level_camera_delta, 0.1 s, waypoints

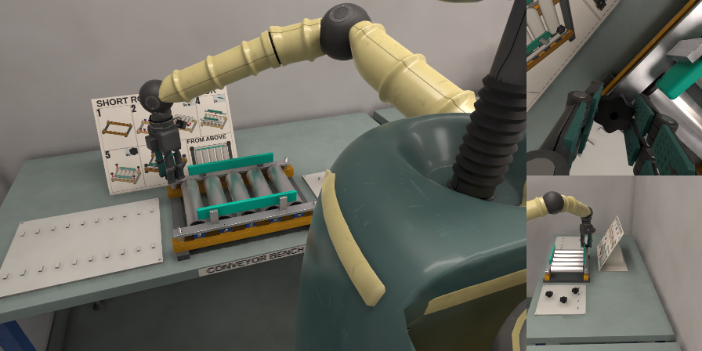R -278 563 852, 0 100 0, 68 0 -73, 36. Base. Camera 659, -1 56 83, 100 2 0

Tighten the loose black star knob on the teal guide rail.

R501500501500570499465 B500500500
